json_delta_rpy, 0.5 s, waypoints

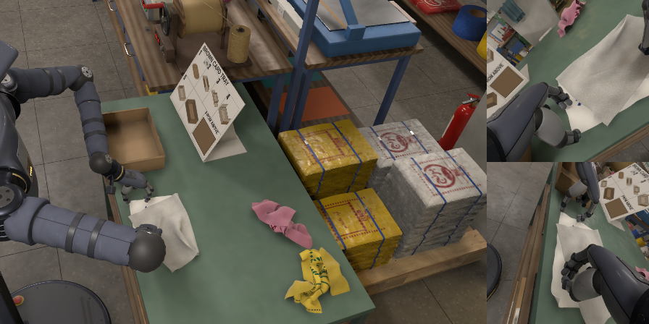R 403 -106 867, -2 -2 -100, 40 91 -2, 0, tips 17 44 120, 22 58 123, 6 57 122, -10 41 64, -21 39 58. L 428 101 872, 1 0 -100, -100 8 -1, 48, tips 15 -15 124, 24 -78 125, 6 -78 126, -10 -40 66, -22 -39 59. Base. Camera 226 -1037 2270, 33 62 -72, 93 -36 11

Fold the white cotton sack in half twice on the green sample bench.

{"right": {"position": {"x": -0.5, "y": 0.4, "z": -17.0}, "rotation": {"roll": 0.1, "pitch": -0.3, "yaw": -0.3}, "grip": 0.19, "thumb": {"thumb_x": -1.7, "thumb_y": -14.2, "thumb_z": 4.8}, "index": {"index_x": 0.9, "index_y": 4.9, "index_z": 2.1}, "middle": {"middle_x": 0.0, "middle_y": 6.8, "middle_z": 3.1}, "ring": {"ring_x": 0.0, "ring_y": -0.2, "ring_z": 1.9}, "little": {"little_x": 0.1, "little_y": 0.2, "little_z": 1.0}}, "left": {"position": {"x": -0.5, "y": -0.7, "z": -0.8}, "rotation": {"roll": -0.1, "pitch": 0.0, "yaw": -0.3}, "thumb": {"thumb_x": 0.0, "thumb_y": 0.7, "thumb_z": 0.4}, "index": {"index_x": 0.0, "index_y": 0.4, "index_z": 0.0}, "middle": {"middle_x": 0.0, "middle_y": 0.8, "middle_z": 0.0}, "ring": {"ring_x": -0.1, "ring_y": -0.5, "ring_z": 0.0}, "little": {"little_x": 0.3, "little_y": -0.1, "little_z": 0.5}}}
